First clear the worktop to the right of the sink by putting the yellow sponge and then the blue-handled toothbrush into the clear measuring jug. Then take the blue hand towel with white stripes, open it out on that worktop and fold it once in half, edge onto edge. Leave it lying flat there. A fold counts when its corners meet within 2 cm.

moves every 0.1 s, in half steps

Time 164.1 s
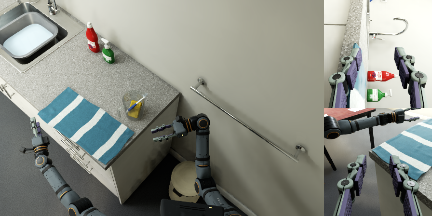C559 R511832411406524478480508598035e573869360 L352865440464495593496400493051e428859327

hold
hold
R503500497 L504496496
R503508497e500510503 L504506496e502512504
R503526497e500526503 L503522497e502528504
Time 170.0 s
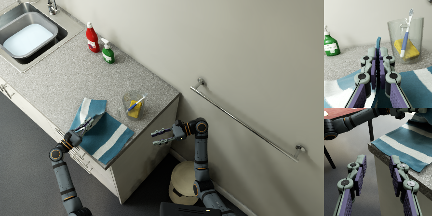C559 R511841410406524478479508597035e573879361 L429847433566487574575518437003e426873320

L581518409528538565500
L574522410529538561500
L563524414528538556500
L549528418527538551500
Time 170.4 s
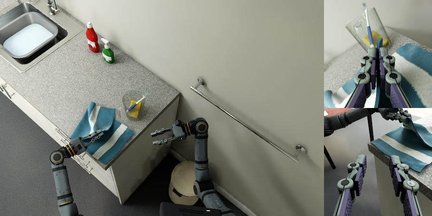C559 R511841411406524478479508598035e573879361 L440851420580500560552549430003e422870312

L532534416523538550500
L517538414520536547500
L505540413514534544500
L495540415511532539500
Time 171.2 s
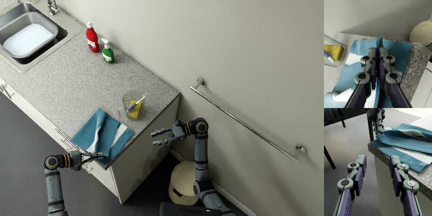C559 R511841411406524478479508598035e573879361 L440864394590532530498572431003e415860301

L496510478
L501504487
hold
hold
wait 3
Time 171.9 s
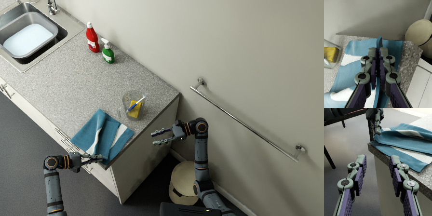C559 R511841411406524478480508598035e573879361 L440865393590534528495572431003e415859300

L501498496
L501500496
hold
hold
L503498497
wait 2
L501502493
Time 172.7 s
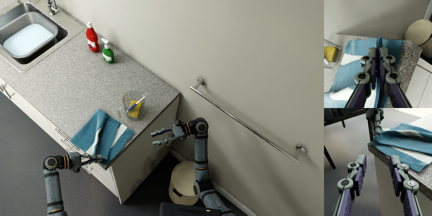C559 R511841411406524478480508598035e573879361 L440865393590534528495572431003e415859300

L498508490
L496510489
L496508489
L499504492
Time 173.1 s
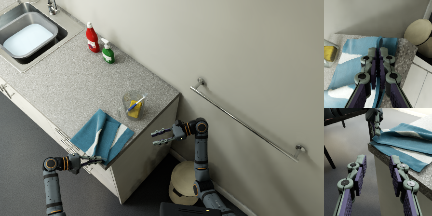C559 R511841410406524478479508598035e573879361 L439867392590534528495572431003e414858299

hold
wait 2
L503496497499500501516
hold
L501494499
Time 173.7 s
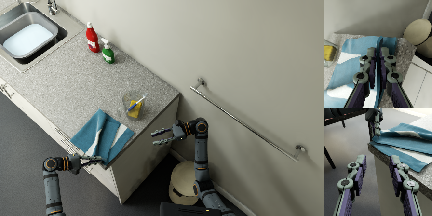C559 R511841411406524478480508598035e573879361 L439867391590534528494572430008e414858299

L500494494
L494494479500504500500
L488494463499506499500
L477490448497512497500
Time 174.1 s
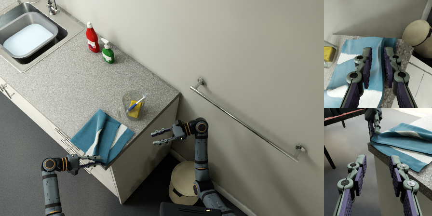C559 R511842411406524478479508598035e573879361 L437867389590534526493571430019e413855297

L468486440496516496500
L467484447497514497500
L470484458497512497500
L484488473
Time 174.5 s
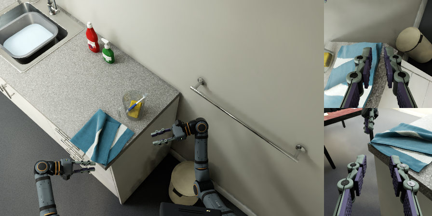C559 R511841411406524478480508598035e573879361 L431865381592533519490570429019e412850296

L495492485
hold
hold
hold
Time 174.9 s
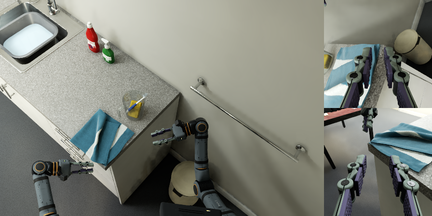C559 R511841411406524478480508598035e573879361 L430864379593533517489570429019e412851296

R503496497 L504494496
R503486497e500484500 L504486496e501490501
R503470497e500470500 L504470496e501474501
R503454497e500454500 L501454496e501460501
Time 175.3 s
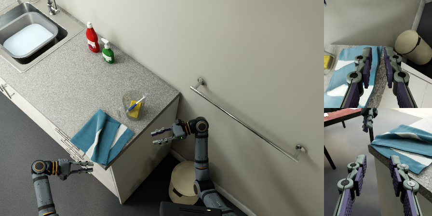C559 R511838410406524478479508598035e573877360 L430861379593532517489570429019e412849296

R503442497e500444503 L502442494e500452503
R501434499e500438506 L503434497e500448503
R501434499e500438506 L504434496e500448503
R501440499e499442504 L504438496e500450503
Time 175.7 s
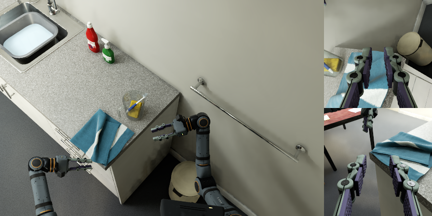C559 R510829410406524478479508598035e573867361 L430852379593533517489570429019e412839296

R503446497e500446503 L504444496e500452503
R503448497e500446500 L503446497e500454503
R504446498e500444500 L503446497e502454504
R504442498e500442503 L504442496e500450503
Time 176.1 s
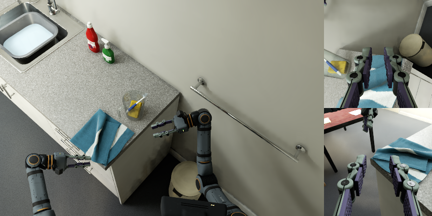C559 R510820410406524478479508598035e573858361 L430842379593533517489570429019e412830296

R504442498e500444503 L504444496e501450501
R503446497e499446501 L504446496e501452501
R503448497e500448500 L504448496e502454504
R501456499e500450497 L504454496e503458503
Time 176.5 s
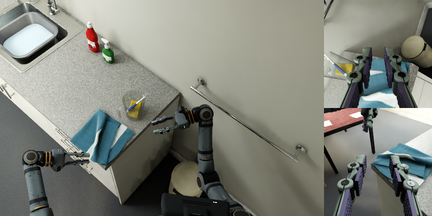C559 R511810410406524478480508598035e573848361 L430833379593533517489570429019e412820296

R501468499e500462497 L504466496e503468503
hold
hold
hold
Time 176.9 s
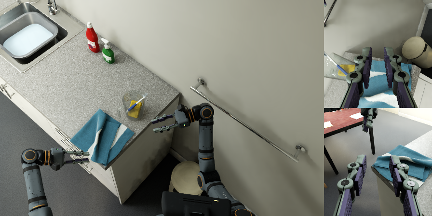C559 R511807411406524478480508598035e573844360 L430829379593533517489570429019e412816296

L505500507510502506521
L508506518522504511500
L516514536537508522500
L520520550547514531500
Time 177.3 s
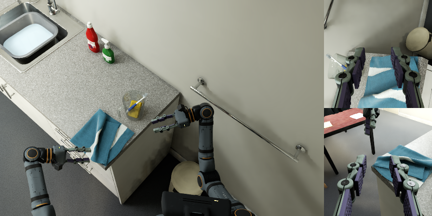C559 R510807411406524478480508598035e573844360 L431831382591536519483576437040e413819298

L524522567556520542500
L527524578560524550500
L531524586557528556500
L531524589552530559500
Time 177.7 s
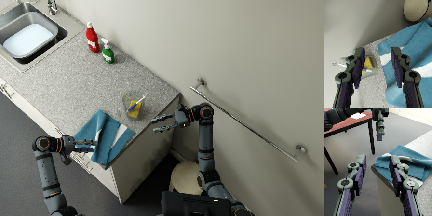C559 R510807411406524478480508598035e573844360 L435836395582553521454584470040e419830311

L531524589542530561500
L532526587536530562500
L532530587529526561500
L532534587526524561500
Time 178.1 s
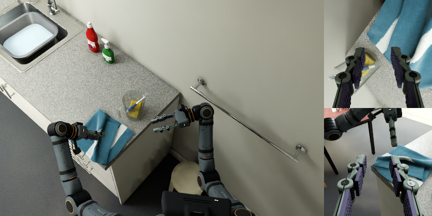C559 R510807411406524478480508598035e573844360 L441841413561576523422563502040e430835330

L531540586522520560500
L531544586516518560500
L531548583506516559500
L530550577498512560500
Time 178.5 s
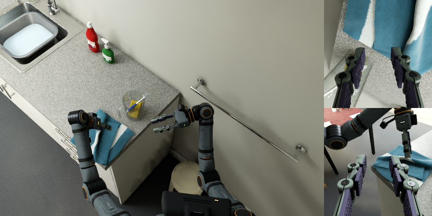C559 R510807411406524478480508598035e573844360 L446850428536590524407532516040e445837344

L528546565489508557500
L526540552486506555500
L519530538490506545500
L514522526495506533500
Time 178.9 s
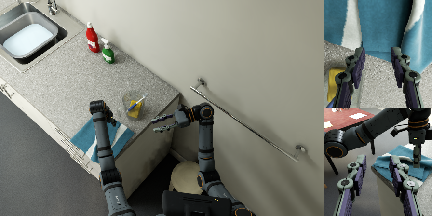C559 R511807411406524478480508598035e573844360 L450856437511598517402508519040e461834355

L508512512
L504506504501502508500
hold
hold
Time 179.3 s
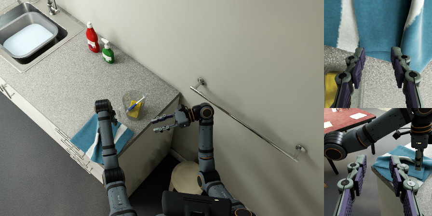C559 R511807411406524478480508598035e573844360 L451858439504598517402500521040e465834356

hold
L501508499
L500520503500502500500
L499534504
L499540507500504500500
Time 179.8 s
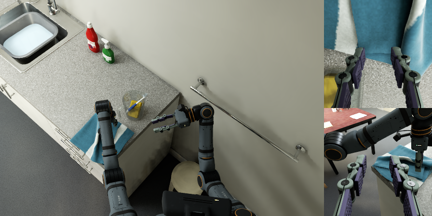C559 R511807411406524478480508598035e573844360 L451860440504598517402500522040e465834356

L499538507
L499534504501504501500
L500524503
L501518501
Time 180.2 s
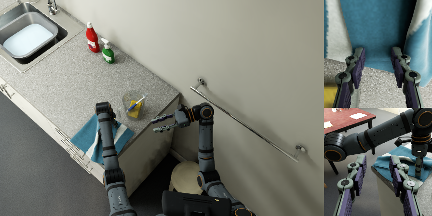C559 R511807411406524478480508598035e573844360 L450868442504598517403500524040e465835356

L501510501500502500500
L500506500
hold
hold
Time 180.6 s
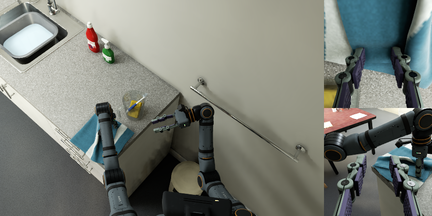C559 R511806410406524478479508598035e573844360 L450869442504599517403500525040e465835356

hold
R501498499 L501504499
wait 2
L501504499500500500490
L501504499500500500490
L501504499500500500490
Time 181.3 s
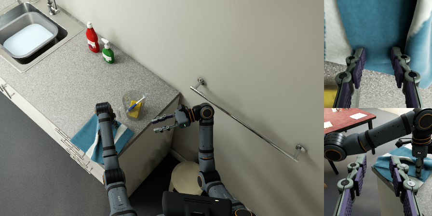C559 R511806410406524478480508598035e573844360 L450869442504598517403500525036e465835356

hold
L501504499500500500490
L501504499500500500490
L501504499500500500490
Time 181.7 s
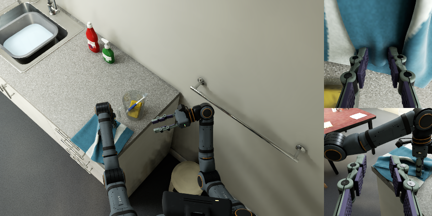C559 R511807410406524478480508598035e573844360 L450868442504598517403500525030e465835356

L503504497500500500490
L503504497500500500490
L501504496500500500490
L501504496500500500492
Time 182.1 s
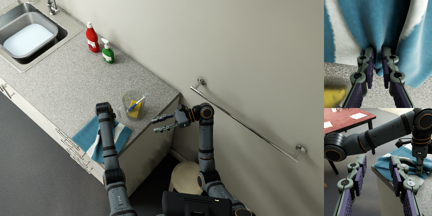C559 R511807410406524478480508598035e573844360 L450869442504598517403499525010e465835356

L500504497500500500495
hold
hold
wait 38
L502494494
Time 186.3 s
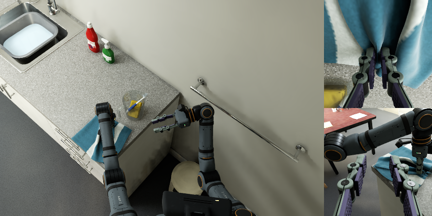C559 R511806410406524478480508598035e573844360 L450869442504598517403499525007e465835356

L502486494
L504478493
L504474493499498499500
L504474493
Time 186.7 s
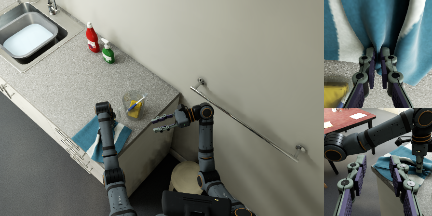C559 R511807411406524478480508598035e573844360 L450866442504598517403500525007e465835356

L502480494
hold
hold
hold
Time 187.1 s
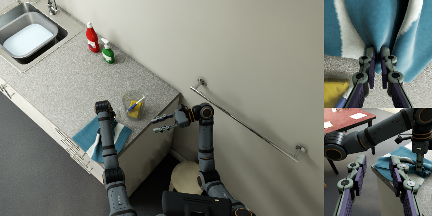C559 R511807411406524478480508598035e573844360 L450864441504599516403500524007e465834356

L503496497
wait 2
L501502499
L501508499
L501512499503502500500
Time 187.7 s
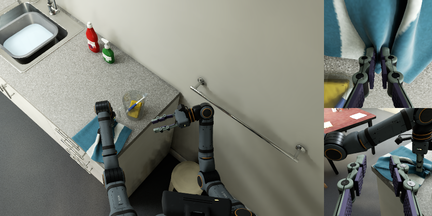C559 R511807411406524478480508598035e573844360 L450865441504599516403500524007e465834356

L501510499
L501506499
hold
hold
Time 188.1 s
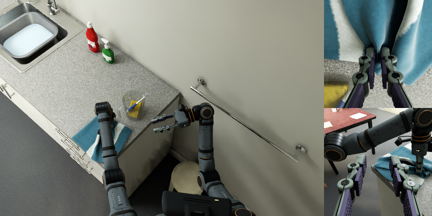C559 R511807411406524478480508598035e573844360 L450866442505598517403500525007e465835356

hold
L503498497500500500510
hold
hold
hold
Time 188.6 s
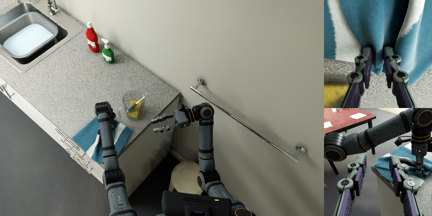C559 R511807411406524478480508598035e573844360 L450866442505598517403500525017e465835356

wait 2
L501494499499500501500
L501492499
L503492497
hold
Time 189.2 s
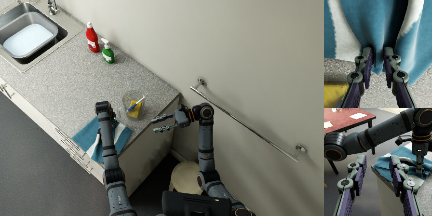C559 R511807411406524478480508598035e573844360 L450866442504599517403500525017e465834356

hold
hold
L500498497500500500492
L501498499500500500492
L501496499500500500492
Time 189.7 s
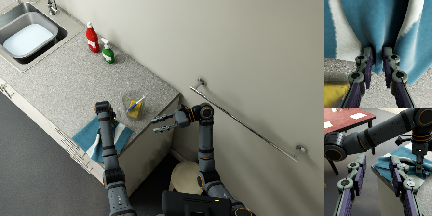C559 R511807411406524478480508598035e573844360 L450866442504599517403500525011e465834356

L503496497500500500494
hold
hold
hold
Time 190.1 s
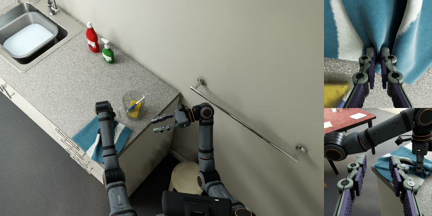C559 R511807411406524478480508598035e573844360 L450865442504599516403500525007e465834356

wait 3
L504490496
L507482493
L509476490
L509478490
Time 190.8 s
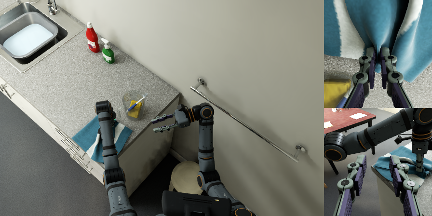C559 R511807411406524478480508598035e573844360 L451864441504599517403500525007e465835356

L508484494
hold
hold
hold
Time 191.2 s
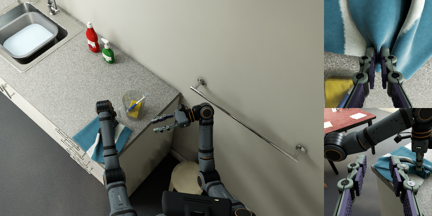C559 R511807411406524478480508598035e573844360 L452862440504599516403500525007e465834356

L501496496500500500509
hold
hold
hold
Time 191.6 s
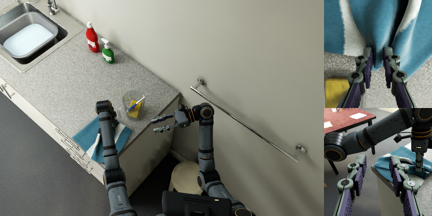C559 R511807411406524478480508598035e573844360 L451862440504599516403500525016e465834356

hold
L501498499
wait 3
L503498497500500500492
L503498497500500500492
L503498497500500500492
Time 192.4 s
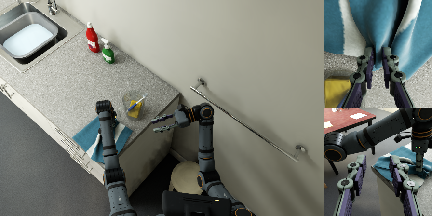C559 R511807411406524478480508598035e573844360 L451862440504599516403500525008e465834356

hold
hold
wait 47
L505490497503500500500
L511484494503502500500
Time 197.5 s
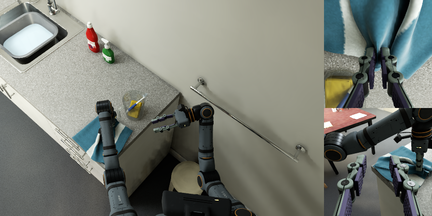C559 R511807411406524478480508598035e573844360 L452861440504598517403500525007e465835356

L517480493504506498500
L524482491504508498500
L526484491506512500500
L531486490506514500500
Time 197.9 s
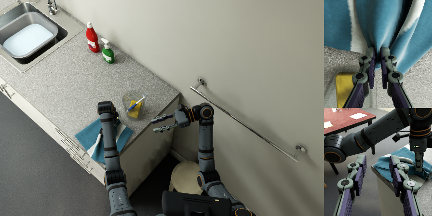C559 R511807411406524478479508598035e573844360 L455859439506598520405500530007e466836355

L529490491504514498500
L528494490504512498500
L519496493
L511496496501504499500
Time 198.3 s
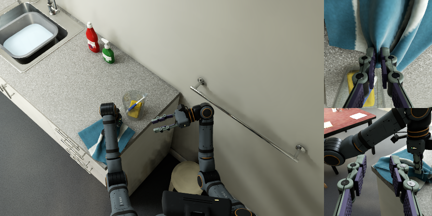C559 R511807411406524478479508598035e573844360 L459858438508597522407499536007e467839354

hold
L503498497
hold
hold
R495504506499500501464 L500498497
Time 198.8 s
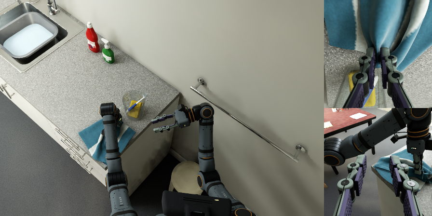C559 R511807411406524478480508598035e573844360 L460858438508597521407500536007e467839354

R487510518 L499500499
R477522533500502503500 L497504500499498501500
R467534543500504503500 L496506499499496501500
R458550554500506503500 L496508499497496500500
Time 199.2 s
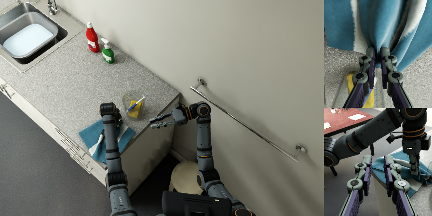C559 R507810416405523478480509598011e572842361 L459859438508598521406500535007e467839354

R451560558500508503500 L494508498497496500500
R447572557501510501500 L493508499496496502500
R445580553503510500500 L493510499497494503500
R446590546504508496500 L496510499497494503500
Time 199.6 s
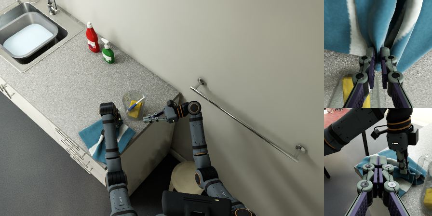C559 R498822426404522482484508598000e569840362 L458861439507598519405500533007e467838355

R448594537505508494500 L496508499
R451602529505506491500 L496506499497496500500
R453606520506506490500 L496506499497496500500
R457610513509504487500 L497504497
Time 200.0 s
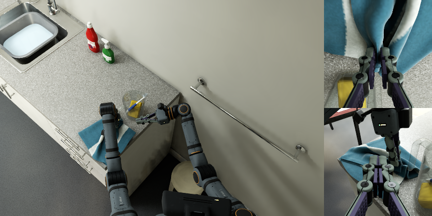C559 R489839432405526485486507599000e567836363 L457863439506598517405500530007e467838355

R460610502509504487500 L498502496499498501500
R467602495509502487500 L500500497
R474590490509502487500
R482572490508500488500
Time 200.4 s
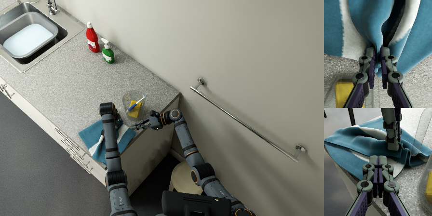C559 R483856433406533487488503599000e564834363 L456863439505598517404500529007e467838355

R488558489505500491500
R492544491
R495534490503502497500
R498526493
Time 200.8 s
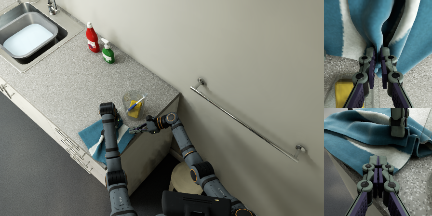C559 R480867432408537488488501599000e564832364 L456863439505598517404500529007e467838355

R498520493501502499500
R500512494501502499500
R502508494
hold
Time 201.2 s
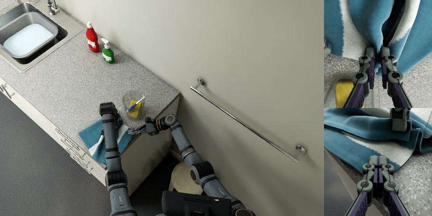C559 R479870432408538489489500599000e563831364 L456863439505598517404500529007e467838355

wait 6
L501498499
hold
hold
L501498499500498500508
hold
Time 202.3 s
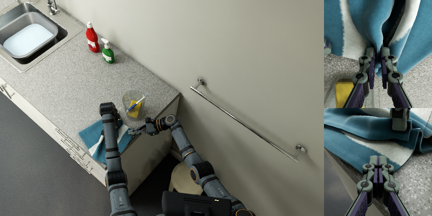C559 R479870432408538490489500599000e563831364 L456863439505598517404500529007e467838355

hold
hold
hold
hold
L494498500500502500500
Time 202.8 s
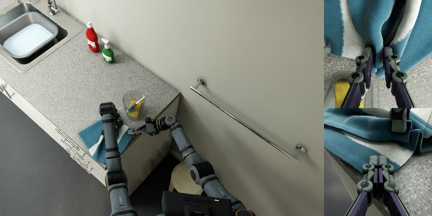C559 R479870432408538490489500599000e563831364 L456863439505598517404500528015e467838355

L489500501
L482500503
L479502503
L477502501
